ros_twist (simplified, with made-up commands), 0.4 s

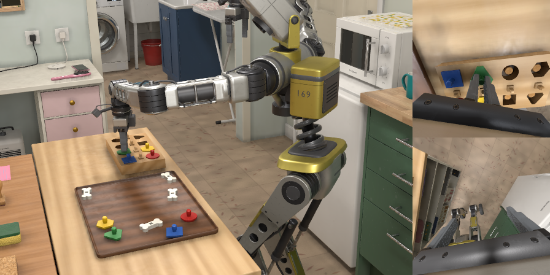R 378 -278 346, 0 0 -100, 0 -100 0, 110. L 501 307 62, 0 0 -100, 54 -84 0, 12. Base. Camera -745 1698 800, 51 -78 -36, -84 -54 -3

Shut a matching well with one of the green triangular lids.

right_twist: {linear: {x: 0.000, y: 0.000, z: 0.000}, angular: {x: 0.00, y: 0.00, z: 0.00}}
right_gripper: {position: 0.110}
left_twist: {linear: {x: 0.001, y: 0.000, z: -0.014}, angular: {x: 0.00, y: 0.00, z: 0.00}}
left_gripper: {position: 0.000}
cmd_vel: {linear: {x: 0.000, y: 0.000}, angular: {z: 0.000}}
